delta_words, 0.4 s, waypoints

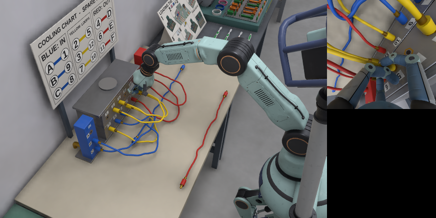R -128 1043 1109, -33 93 15, -85 -36 39, 16, tips 0 29 102, 10 1 126, -10 1 126. Base. Camera 2014, -1 72 69, 100 1 0

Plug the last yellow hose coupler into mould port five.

R left 13 away 5 tipaway 0 close 2t500499499i483501489m517500489 B500500500
